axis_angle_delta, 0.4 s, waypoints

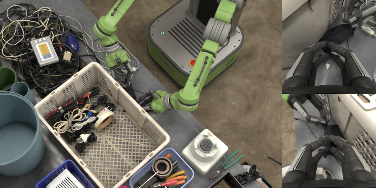R 637 151 63, 18 71 -68, 95 -31 -8, 0, tips 18 -5 147, 18 5 148, -18 5 148, -18 -8 150. L 647 259 40, 41 -62 -66, -86 -50 -6, 0, tips 18 1 146, 18 -12 150, -18 -5 148, -18 5 148. Camera 1145 805 1795, -28 -30 -91, -75 66 1

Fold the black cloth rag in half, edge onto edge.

right position: -0.2 0.1 0.4; rotation: -0.76 -0.43 0.50 11.8; thumb: 0.0 1.6 -0.9; index: 0.0 -2.6 -1.4; middle: 0.0 -2.5 -1.4; ring: 0.0 2.8 -1.5
left position: 0.2 -0.1 0.0; rotation: -0.51 0.31 0.80 1.3; thumb: 0.0 -1.5 -0.7; index: 0.0 2.9 -1.5; middle: 0.0 2.3 -1.3; ring: 0.0 -2.3 -1.3
